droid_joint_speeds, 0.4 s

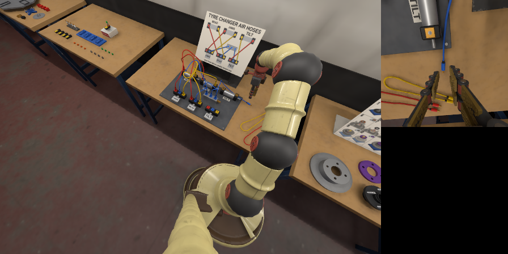R joints 7 39 15 72 -12 57 115, 717 -133 101, -7 -16 -98, 90 -43 1, 25. Torso joints 246. Base. Camera 40 201 855, 41 8 -91, 18 -98 0

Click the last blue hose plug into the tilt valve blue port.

[0.00, 0.02, 0.01, 0.00, 0.00, -0.02, 0.03, 0.81, 0.000, 0.000, 0.000, 0.000]
